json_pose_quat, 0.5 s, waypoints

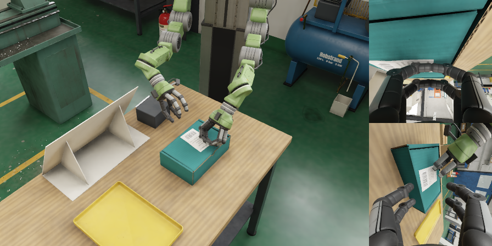R 708 -4 153, 42 71 -56, 28 48 83, 66, tips 19 -41 147, 18 40 147, -18 40 147, -18 -42 146. L 775 138 91, 62 -32 -72, 46 89 0, 0, tips 18 6 129, 18 -4 129, -18 -5 131, -18 5 130. Base. Camera 1652 340 1018, -70 -24 -67, -32 95 0
{"right": {"position": [0.708, -0.004, 0.153], "rotation": [0.125, 0.231, 0.852, 0.453], "gripper": 0.066, "thumb": [0.019, -0.041, 0.147], "index": [0.018, 0.040, 0.147], "middle": [-0.018, 0.040, 0.147], "ring": [-0.018, -0.042, 0.146]}, "left": {"position": [0.775, 0.138, 0.091], "rotation": [0.366, 0.218, 0.900, -0.090], "gripper": 0.000, "thumb": [0.018, 0.006, 0.129], "index": [0.018, -0.004, 0.129], "middle": [-0.018, -0.005, 0.131], "ring": [-0.018, 0.005, 0.130]}, "base": [0.000, 0.000, 0.000]}

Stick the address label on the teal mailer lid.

{"right": {"position": [0.702, -0.013, 0.159], "rotation": [0.123, 0.230, 0.852, 0.453], "thumb": [0.019, -0.042, 0.147], "index": [0.018, 0.041, 0.147], "middle": [-0.018, 0.041, 0.147], "ring": [-0.018, -0.041, 0.146]}, "left": {"position": [0.774, 0.138, 0.085], "rotation": [0.364, 0.218, 0.901, -0.090], "thumb": [0.018, -0.007, 0.120], "index": [0.018, 0.018, 0.113], "middle": [-0.018, 0.018, 0.112], "ring": [-0.018, -0.018, 0.112]}}
